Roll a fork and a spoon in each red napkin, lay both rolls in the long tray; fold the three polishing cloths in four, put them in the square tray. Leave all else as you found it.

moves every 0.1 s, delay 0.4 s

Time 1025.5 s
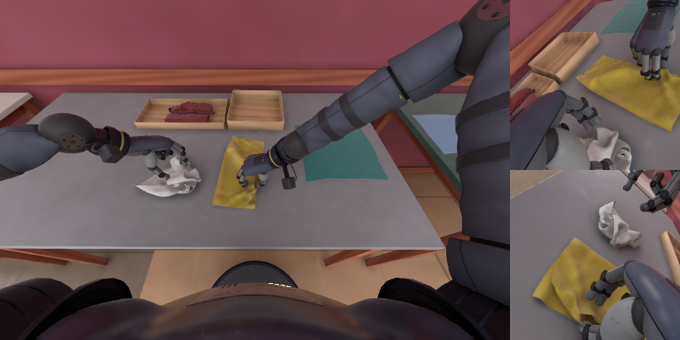C554 R496626326495600501401495511027t515526624i523568625m507568625r490540566l479539560e570517311 L438602325518598489441502419044t515483624i523423625m507423625r490460566l479461559e360547254 E500554

R507488498499505500500e510491492
R506486498500506500500
R505487498500507500500
R504490499500505500500
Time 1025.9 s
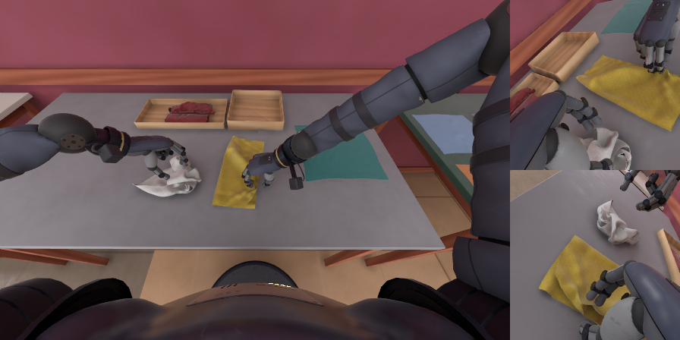C554 R500623325495600501401495514027t515526624i523568625m507568625r490540566l479539560e575516310 L438602325518598489441502419044t515483624i523423625m507423625r490460566l479461559e360547254 E500554

R503494499500503500500
R502497500
R500499500
hold
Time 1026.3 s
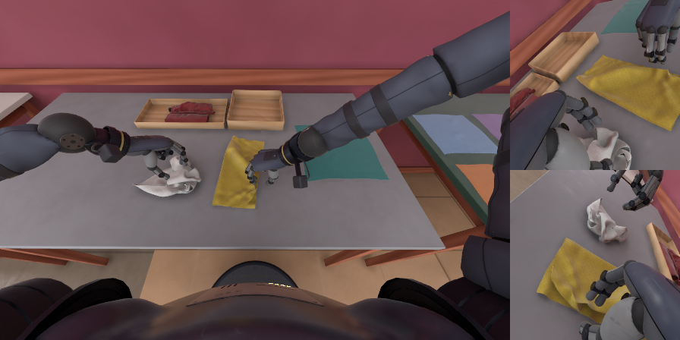C554 R503618324495600501403495523027t515526624i523568625m507568625r490540566l479539560e580512306 L438602325518598489441502419044t515483624i523423625m507423625r490460566l479461559e360547254 E500554

R500500500
hold
hold
hold
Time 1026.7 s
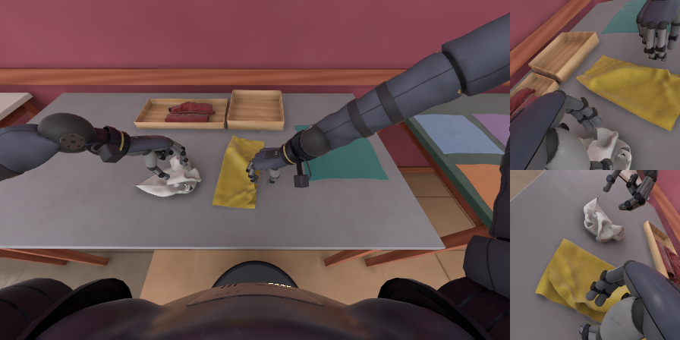C554 R503616324495600501403495524027t515526624i523568625m507568625r490540566l479539560e581511305 L438602325518598489441502419044t515483624i523423625m507423625r490460566l479461559e360547254 E500554

hold
Re502501500
Re504504501
Re507506501
Re511510501
Re518519501
Re525529501
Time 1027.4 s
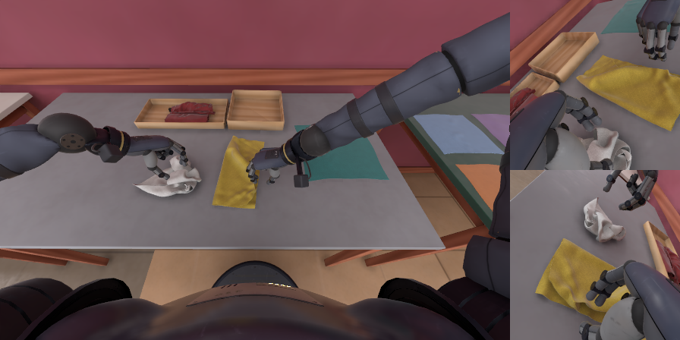C554 R503616324495600501403495524027t515526624i523568625m507568625r490540566l479539560e581511305 L438602325518598489441502419044t515483624i523423625m507423625r490460566l479461559e360547254 E500554

Re529536500
R500500500500500500500e529540499
Re525542498
R500500500e522542496
